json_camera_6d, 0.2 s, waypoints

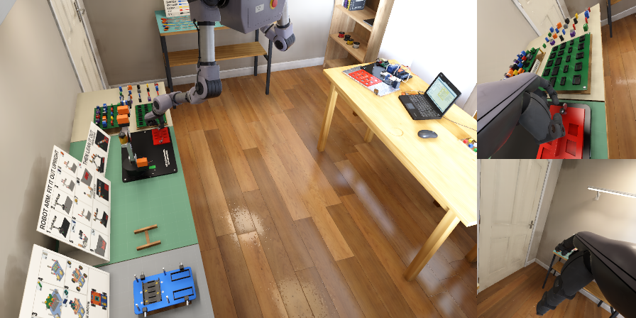R -99 -869 1935, -50 55 67, -49 -82 31, 96, tips 15 -12 123, 26 105 124, 5 106 125, -16 106 122, -40 102 103. L -432 -171 1769, 5 75 66, 80 36 -47, 8, tips 16 -30 108, 22 -63 110, 5 -43 74, -11 -40 66, -27 -37 60. Base. Camera 1947, 0 -73 -69
{"right": {"position": [-0.099, -0.869, 1.935], "rotation": [-0.717, 0.175, -0.675, -0.488, -0.817, 0.307], "gripper": 0.096, "thumb": [0.015, -0.012, 0.123], "index": [0.026, 0.105, 0.124], "middle": [0.005, 0.106, 0.125], "ring": [-0.016, 0.106, 0.122], "little": [-0.040, 0.102, 0.103]}, "left": {"position": [-0.432, -0.171, 1.769], "rotation": [0.595, -0.558, 0.579, 0.802, 0.365, -0.472], "gripper": 0.008, "thumb": [0.016, -0.030, 0.108], "index": [0.022, -0.063, 0.110], "middle": [0.005, -0.043, 0.074], "ring": [-0.011, -0.040, 0.066], "little": [-0.027, -0.037, 0.060]}, "base": [0.000, 0.000, 0.000]}

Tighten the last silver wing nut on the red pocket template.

{"right": {"position": [-0.098, -0.869, 1.935], "rotation": [-0.717, 0.175, -0.675, -0.489, -0.817, 0.307], "gripper": 0.096, "thumb": [0.015, -0.012, 0.123], "index": [0.026, 0.105, 0.124], "middle": [0.005, 0.106, 0.125], "ring": [-0.016, 0.106, 0.122], "little": [-0.040, 0.102, 0.103]}, "left": {"position": [-0.432, -0.166, 1.774], "rotation": [0.385, -0.636, 0.669, 0.922, 0.227, -0.315], "gripper": 0.007, "thumb": [0.016, -0.031, 0.107], "index": [0.023, -0.063, 0.110], "middle": [0.005, -0.043, 0.074], "ring": [-0.011, -0.040, 0.065], "little": [-0.027, -0.037, 0.059]}, "base": [0.000, 0.000, 0.000]}
